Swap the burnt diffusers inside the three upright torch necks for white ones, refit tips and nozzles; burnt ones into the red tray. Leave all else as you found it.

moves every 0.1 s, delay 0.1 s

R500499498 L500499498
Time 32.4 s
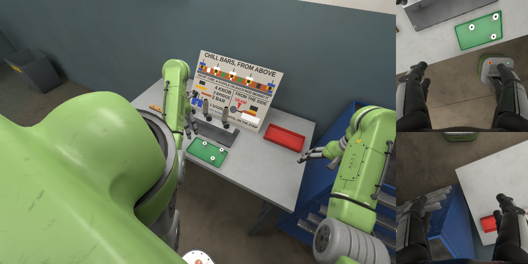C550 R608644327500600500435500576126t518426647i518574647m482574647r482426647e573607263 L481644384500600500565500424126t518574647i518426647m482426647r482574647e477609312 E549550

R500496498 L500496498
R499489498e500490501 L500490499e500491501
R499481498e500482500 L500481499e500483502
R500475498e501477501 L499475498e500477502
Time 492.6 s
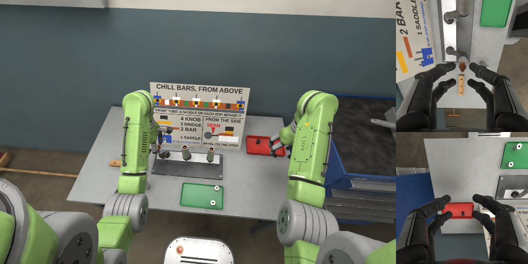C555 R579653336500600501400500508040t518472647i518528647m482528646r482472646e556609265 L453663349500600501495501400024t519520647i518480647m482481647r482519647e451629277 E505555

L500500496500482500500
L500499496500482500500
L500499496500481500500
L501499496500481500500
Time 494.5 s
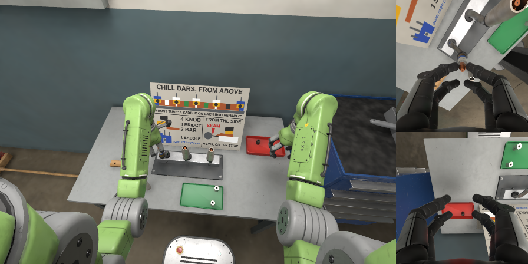C555 R579654336500600501400500508040t518472647i518528647m482528646r482472646e556609265 L453664346499600500549500413011t519514645i518487645m482489644r482511644e451629274 E505555

Li500521490
Lt500484493i500522489m500515493r500485493
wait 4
L499499500500504499500
L499499500500508499500
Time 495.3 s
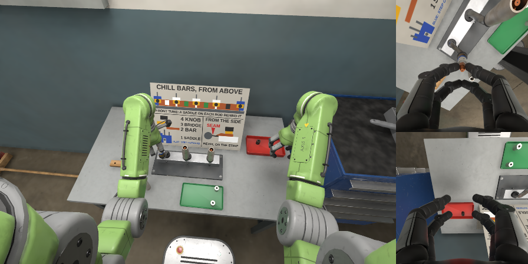C555 R579654336500600501400500508040t518472647i518528647m482528646r482472646e556609265 L453664346499600500549500413008t519512645i518488645m482495642r482505642e451629274 E505555

L499499501500513500500
L499499502501517500500
L499499502501519500500
L499499502500519500500
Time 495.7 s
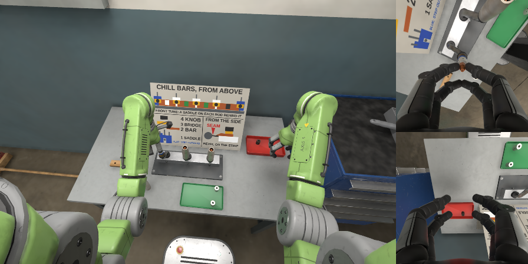C555 R579654336500600501400500508040t518472647i518528647m482528646r482472646e556609265 L453664347500600500532500405008t519512645i518488645m482495642r482505642e451628275 E505555

L500499502500519500500
L500499502500519500500
L500499501500519500500
L500499501500519500500
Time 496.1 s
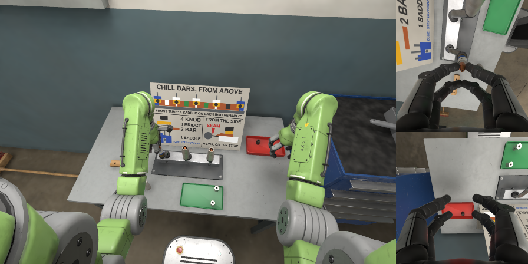C555 R579654336500600501400500508040t518472647i518528647m482528646r482472646e556609265 L453664349500600500503500400008t519512645i518488645m482495642r482505642e451627275 E505555

L501499502501519500500
L501499501501519500500
L501499501500519500500
L501499502500519500500
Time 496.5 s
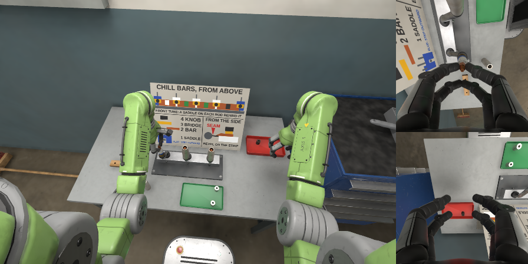C555 R579654336500600501400500508040t518472647i518528647m482528646r482472646e556609265 L453664350500600500474500403008t519512645i518488645m482495642r482505642e451626276 E505555

L502499501500519500500
L502499501500519500500
L502499501500519500500
L502499501500519500500
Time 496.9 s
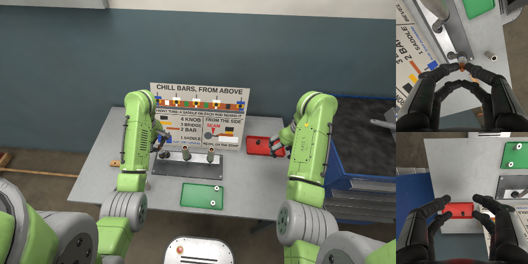C555 R579654336500600501400500508040t518472647i518528647m482528646r482472646e556609265 L454664351500600500447500415008t519512645i518488645m482495642r482505642e451624277 E505555

L502499501500519500500
L503499500500519500500
L503499500500519499500
L503499500500519499500
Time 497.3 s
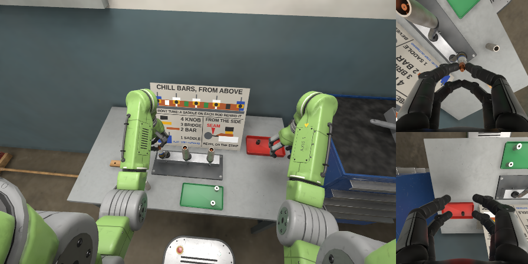C555 R579654336500600501400500508040t518472647i518528647m482528646r482472646e556609265 L455664352500600500425500434008t519512645i518488645m482495642r482505642e451623277 E505555

L503499500500519500500
L504500499500519500500
L503500499500518500500
L503500499500518500500
